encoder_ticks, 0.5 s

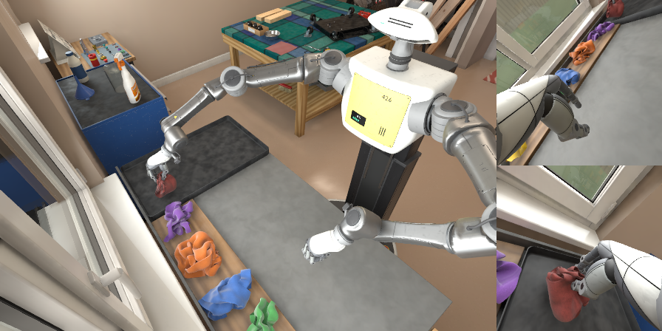R joints 73 55 -108 37 -78 25 -149, 814 -528 113, 7 -3 -100, 90 -42 8, 5, tips 17 39 134, 27 60 136, 5 60 136, -11 54 132. L joints 84 65 -123 126 8 -37 99, 542 174 132, 0 0 -100, -87 50 1, 23, tips 14 -23 134, 17 -79 136, 7 -47 80, -11 -44 72. Torso joints 779. Base. Camera 949 448 1061, -37 -59 -72, -81 59 -7
2876,2672,814,2470,1163,2327,357,5,17,39,134,27,60,136,5,60,136,-11,54,132,3004,2786,643,3481,2137,1627,3177,23,14,-23,134,17,-79,136,7,-47,80,-11,-44,72,779,0,0,2048

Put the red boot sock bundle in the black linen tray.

2799,2604,882,2346,1231,2322,235,0,22,77,115,21,38,126,5,46,129,-11,53,132,3004,2786,643,3480,2137,1628,3177,24,14,-23,134,17,-79,136,6,-47,81,-11,-44,71,779,0,0,2048
